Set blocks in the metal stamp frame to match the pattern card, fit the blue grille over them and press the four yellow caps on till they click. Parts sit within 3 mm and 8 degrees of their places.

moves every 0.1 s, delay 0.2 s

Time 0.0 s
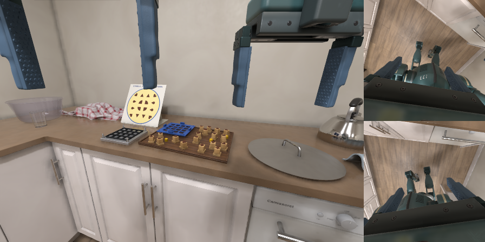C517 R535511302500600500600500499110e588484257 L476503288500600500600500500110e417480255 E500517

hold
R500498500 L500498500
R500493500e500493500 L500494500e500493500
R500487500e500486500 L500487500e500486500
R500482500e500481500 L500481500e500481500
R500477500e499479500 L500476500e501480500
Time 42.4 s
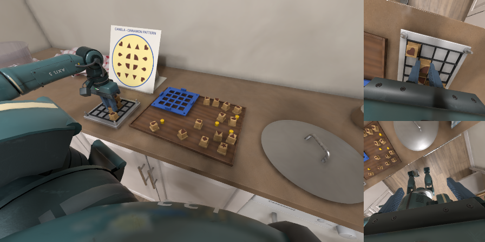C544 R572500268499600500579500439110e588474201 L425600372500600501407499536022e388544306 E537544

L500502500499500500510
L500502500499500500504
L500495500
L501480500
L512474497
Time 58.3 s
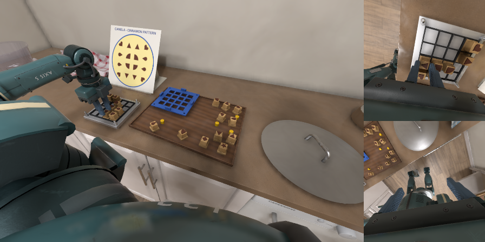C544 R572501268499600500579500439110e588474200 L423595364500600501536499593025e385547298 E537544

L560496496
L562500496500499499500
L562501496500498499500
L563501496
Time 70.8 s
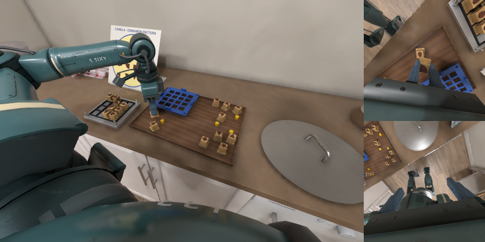C544 R572501268499600500579500439110e588474200 L471587355500600499477501597022e404538326 E537544

L449500529501518501500
L450500528500518500500
L449501528500519500500
L449501528501519501500e495504493
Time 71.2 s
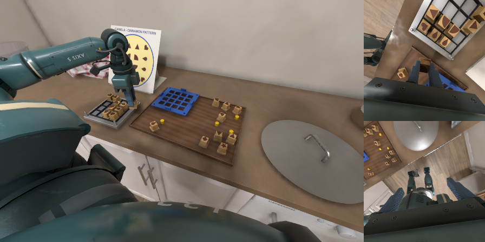C544 R572501268499600500579500439110e588474200 L449587367500600500504500600022e395540317 E537544

L451500528501517501500
L459501523500514500500
L470503517500510500500
L482504511501505501500
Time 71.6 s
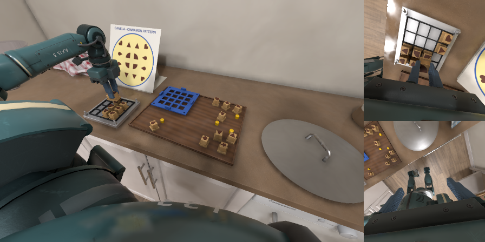C544 R572500268499600500579500439110e588473201 L427587379500600499530501596022e392540313 E537544

L491504506
L497504502
L499503500
L500502500
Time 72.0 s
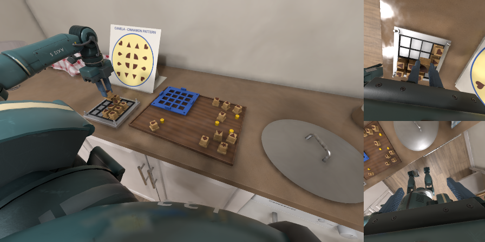C544 R572500268499600500579500439110e588473201 L420588383500600500536500593022e393540313 E537544

hold
L501501500
hold
hold
hold
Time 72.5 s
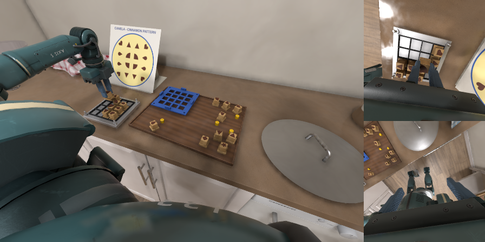C544 R572500268499600500579500439110e588473201 L420589383500600500536500593022e393540313 E537544

L500508500
L500515500501501500500
L500518499
L500516499
L500513500
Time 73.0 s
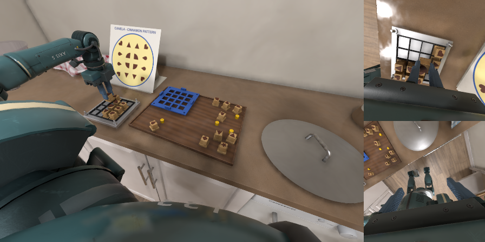C544 R572500268499600500579500439110e588473201 L420593383500600500536500593022e392540313 E537544

L500509500
L500506500
L500505500
L500503500
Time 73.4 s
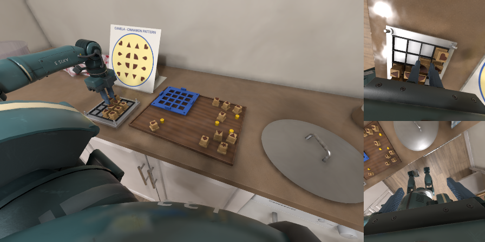C544 R572500268499600500579500439110e588473201 L420598383500600501537499593022e392540313 E537544

hold
hold
L500501500500500500510
L500501500500500500503
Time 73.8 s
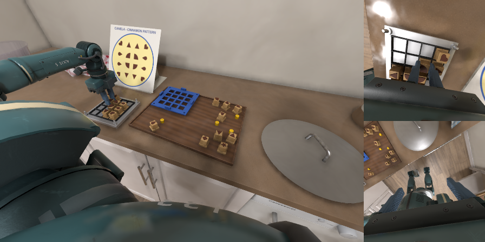C544 R572500268499600500579500439110e588473201 L420599383500600501537499593022e392540313 E537544

L501493500
L502479502
L515473501
L538479501
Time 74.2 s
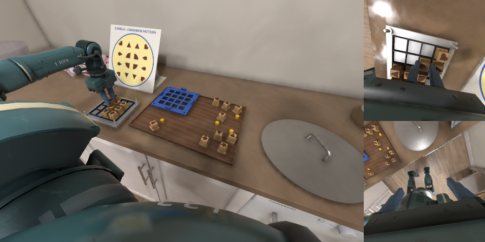C544 R572500268500600500579500439110e588473201 L421597383500600501537500593025e392540313 E537544

L556489503500500500511
L563497503
L564501502
L564501502499499500500
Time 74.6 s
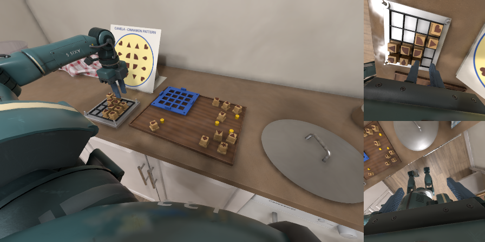C544 R572500268500600500579500439110e588473201 L438589384500600501537499593031e396540318 E537544

L564501502e534498529
Re501498499 L564502502e537497528
L564502502e540498525
L564501502e545499523
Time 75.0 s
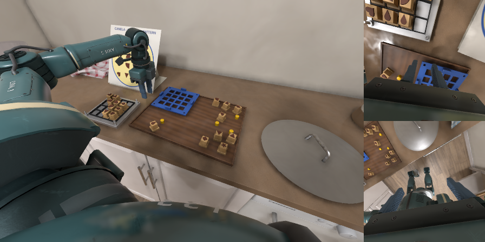C544 R572500268500600500579500439110e588474200 L466591384499600500536500593036e410541331 E537544

L564501503
L564501502
L564501502
L564501502
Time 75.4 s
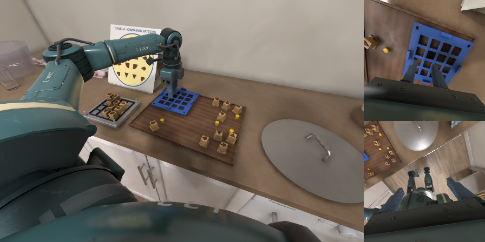C544 R572500268500600500579500439110e588473201 L494591385499600500536501593036e429539342 E537544

L564502503500500499500
L564502503
L557503502
L545506501
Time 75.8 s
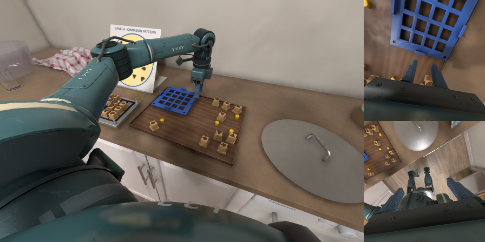C544 R572500268500600500579500439110e588473201 L522591386500600499536501593036e455539347 E537544

L529508502
L515507502
L506505501
hold
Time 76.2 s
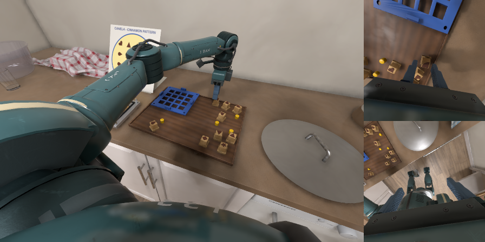C544 R572500268500600500579500439110e588473201 L539594386500600499536501593036e476540344 E537544

L500501501
hold
hold
hold
L500506501501498500500
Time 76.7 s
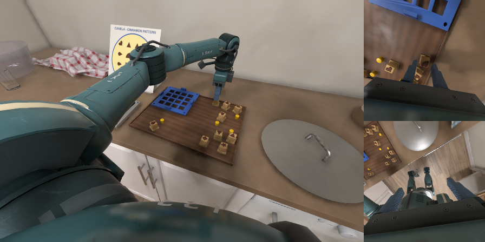C544 R572500268499600500579500439110e588473201 L540595386500600499536501593036e478541344 E537544

L500512502501497500500
L500514501
L500513500
L500508500
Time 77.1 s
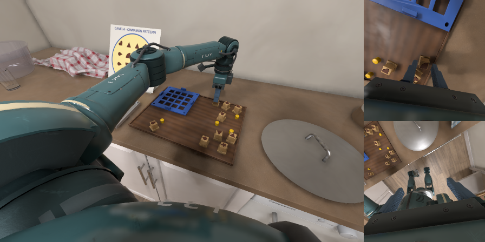C544 R572500268499600500579500439110e588473201 L540598387500600500533500594036e478542344 E537544

L500504500500500500477
hold
hold
hold
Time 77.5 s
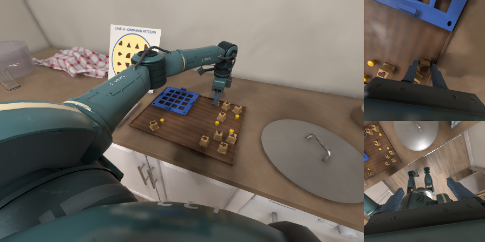C544 R572500268499600500579500439110e588473201 L540601387500600500533500594030e479544344 E537544

hold
hold
L500498500
L500486500
L497473500
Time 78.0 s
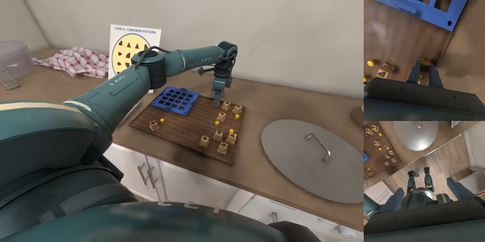C544 R572500268499600500579500439110e588473201 L540601386500600500533500594022e479544344 E537544

L483465498
L467467496
L452480495
L443494494
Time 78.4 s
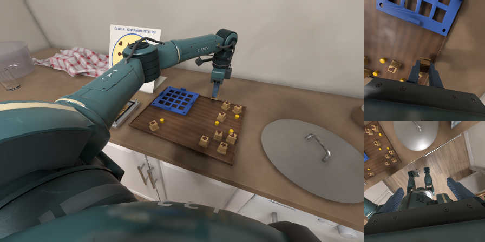C544 R572500268499600500579500439110e587473201 L535589386500600501533499594022e474539345 E537544

L439500493
L438501493499501500500e439500493
L438501493e443499489
L439501493
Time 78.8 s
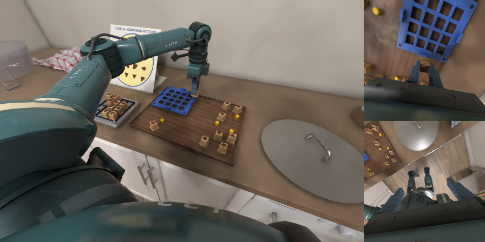C544 R572500268499600500579500439110e588473201 L511586384500600501533499594022e449538346 E537544

L439502493
L438501493
L438501493
L439501494
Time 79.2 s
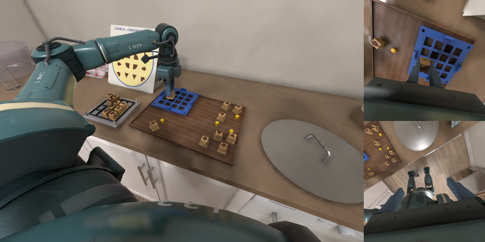C544 R572500268499600500579500439110e588474201 L485587381501600501534499594022e425538340 E537544

L440501494500501501500
L440500494
L440500494
L439500493499500500500
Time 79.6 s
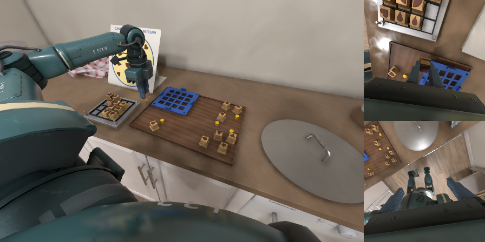C544 R572500268499600500579500439110e588474201 L458587379500600501535499594022e406539328 E537544

L440501493
L441501494e478503470
L451502495500501500500e484504476
L464504496e489503483
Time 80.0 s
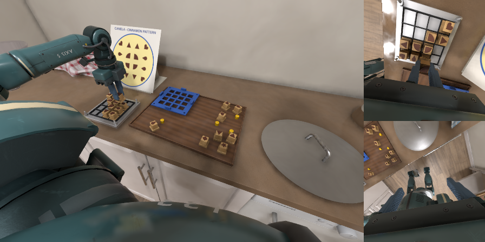C544 R572500268499600500579500439110e588473201 L432587376501600500535500594022e393539314 E537544

L478504498500500501500e494501490
L489503499e497500495
L496503500e499500498
L499504500e499500500
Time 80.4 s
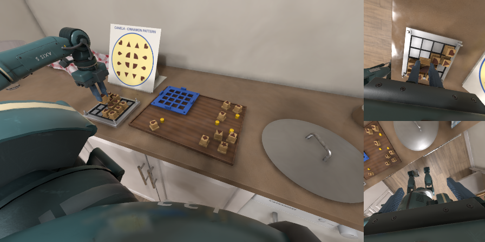C544 R572499268499600500579500439110e588473201 L418588375500600500536500593022e388540306 E537544

L500503500e500500500
Le500500500
hold
L500500500
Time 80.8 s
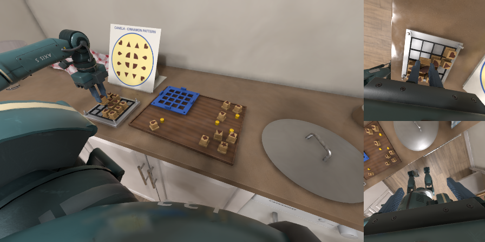C544 R572499268499600500579500439110e587473201 L418589375500600500536500593022e388540305 E537544

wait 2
Re502495498 L499507501e500493500
L499514502
L499517502
L500516501
L500512500
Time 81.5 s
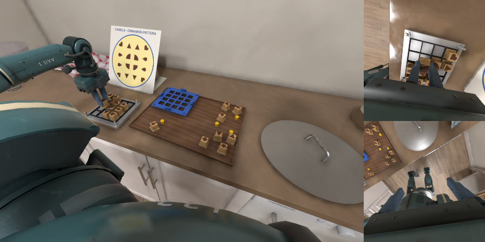C544 R572501268500600500579500439110e588474200 L417595375500600500536500593022e388540306 E537544

L500509500
L500507500
L500505500
L500503500
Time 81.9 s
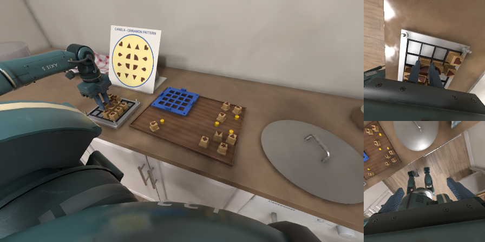C544 R572501268499600500579500439110e588474200 L417600375500600500536500593022e388540306 E537544

hold
hold
L500502500500501501510
L500502500500501501503
L500494500500500500500
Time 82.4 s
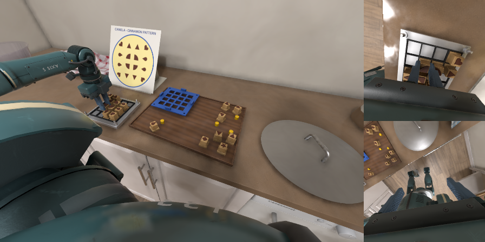C544 R572501268499600500579500439110e588474200 L417600376500600500536500593022e388539306 E537544

L502480501
L513474495500493500500
L534479484500483500500
L549489477500476500511
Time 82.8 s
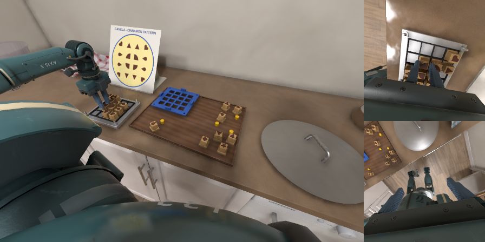C544 R572501268499600500579500439110e588474200 L418595375500600501535499594025e388539306 E537544

L555497475499473500500
L557502474499471499500
L557503473499471499500
L557502473500471499500
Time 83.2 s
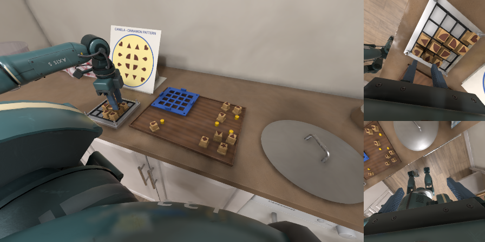C544 R572501268500600500579500439110e588474200 L439591365499600500500500600036e389539308 E537544

L557503474500471500500
L551505477499475500500
L540507482499482499500
L526508488500489499500
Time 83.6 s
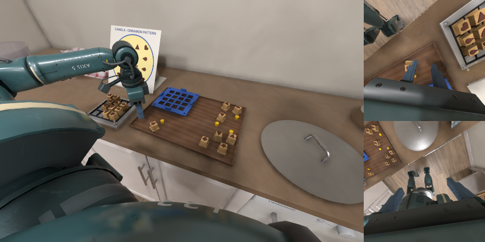C544 R572501268500600500579500439110e588474200 L463592354499600500459499591036e395539317 E537544

L514506493
L506504497
L501503499500499500500
hold
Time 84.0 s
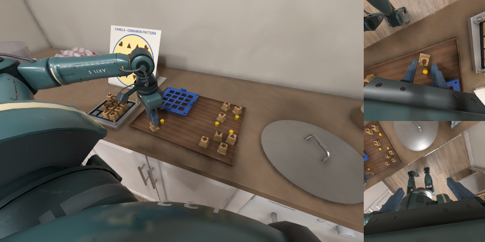C544 R572501268500600500579500439110e588474200 L473595349500600500447500585036e402541324 E537544

hold
hold
L499506500500499500500
L498512500500497500500
L499515500
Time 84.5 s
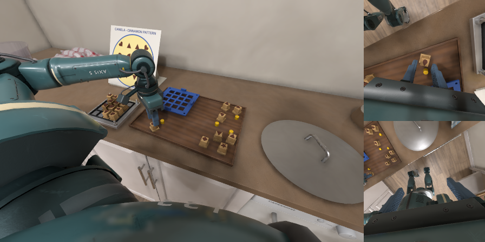C544 R572501268499600500579500439110e588474200 L473596349500600500446500584036e402541324 E537544

L499513500
L500509500
L500504500500500500477
hold
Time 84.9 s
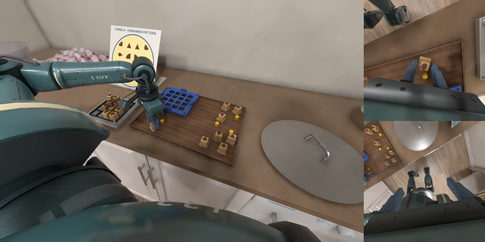C544 R572501268499600500579500439110e588474200 L473601349500600500444500583036e402542324 E537544

hold
hold
L500498500
L500486500
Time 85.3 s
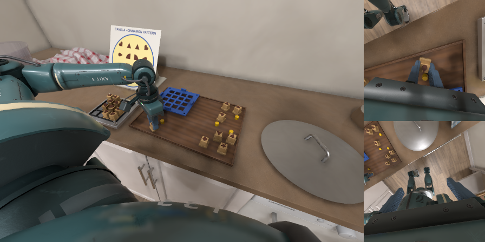C544 R572501268499600500579500439110e588474200 L473602349500600500444500583022e402542324 E537544

L498473502500501500500
L486466509500507500500
L471468518500513500500
L459480525499519500500
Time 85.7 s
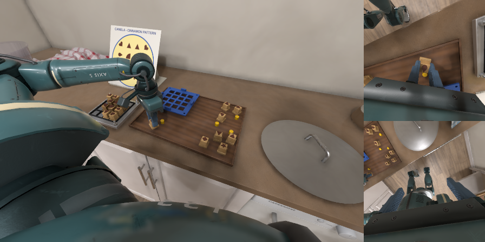C544 R572501268499600500579500439110e588474200 L472597349500600500444500583022e401541324 E537544

L451493530500524500500
L448500532500526500500
L447501532501525500500
L447501533501525500500
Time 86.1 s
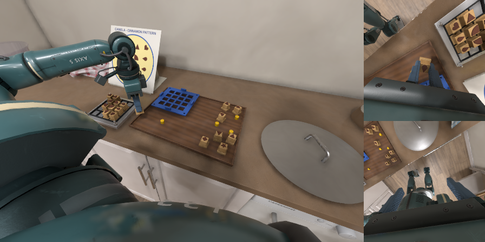C544 R572501268499600500579500439110e588474200 L456587359500600500468501595022e395539316 E537544

L447500533501526501500
L448500533501526501500
L449501531500525501500
L458502526500520501500
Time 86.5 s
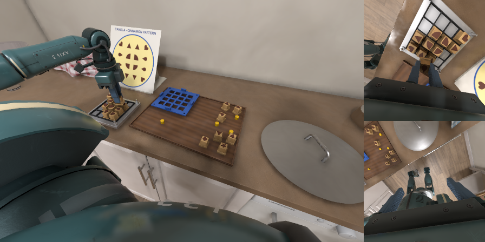C544 R572501268499600500579500439110e588474200 L434588374501600500506500600022e391538311 E537544

L469504520501513501500
L481504512501507501500
L490504506
L496504503500501500500
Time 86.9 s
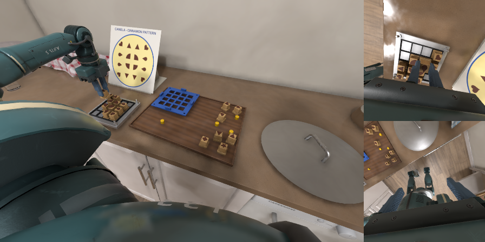C544 R572501268499600500579500439110e588474200 L415589385501600500534500594022e393538313 E537544

L500504501
hold
hold
L500500500
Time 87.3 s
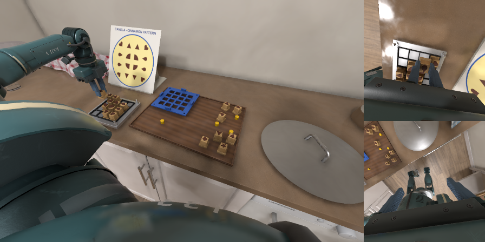C544 R572501268499600500579500439110e588474200 L412590387500600500536500593022e393538314 E537544

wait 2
L500508499
L500516499501500501500
L500518499
L500515500
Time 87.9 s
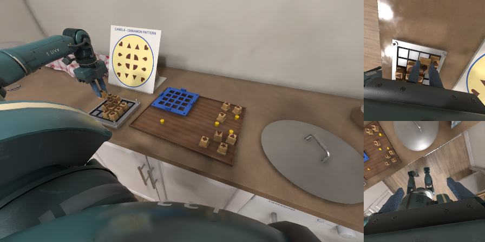C544 R572501268499600500579500439110e588474200 L413592386500600500536500593022e393538314 E537544

L500512500
L500509500
L501507500
L500506500
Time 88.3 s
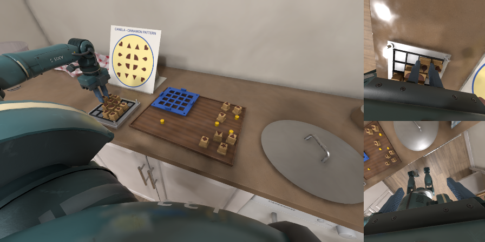C544 R572501268499600500579500439110e588474200 L413599386499600500536500593022e393538314 E537544

hold
hold
hold
L500502500500500500510
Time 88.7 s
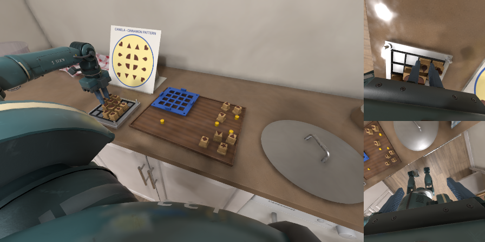C544 R572501268499600500579500439110e588474200 L413601386500600500536500593022e393538314 E537544

L500501500500500500503
L500493500
L501479501
L513474495
L535479486
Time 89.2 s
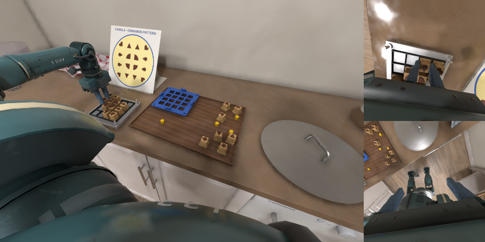C544 R572501268499600500579500439110e588474200 L413600386500600500536500593025e393538314 E537544

L550488479500499500511
L556496477
L558501476
L560502476
